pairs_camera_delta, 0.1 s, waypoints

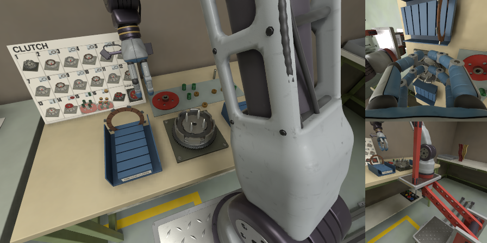R -122 -96 507, 16 91 39, -29 -34 90, 6, tips 19 -11 146, 18 11 147, -18 11 146, -18 -11 147. Base. Head -19 49. Camera 1373, 0 -65 -76

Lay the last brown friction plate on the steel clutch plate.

position x=-76 y=+21 z=-16 rotation rx=+13.8 ry=-3.9 rz=+3.4 grip=+1 thumb thumb_x=+0 thumb_y=+0 thumb_z=+0 index index_x=+0 index_y=-1 index_z=+0 middle middle_x=+0 middle_y=-1 middle_z=+0 ring ring_x=+0 ring_y=+0 ring_z=+0 | base forward=+0 left=+0 turn_left=+0.0 | head pan=-0.3 tilt=+0.0
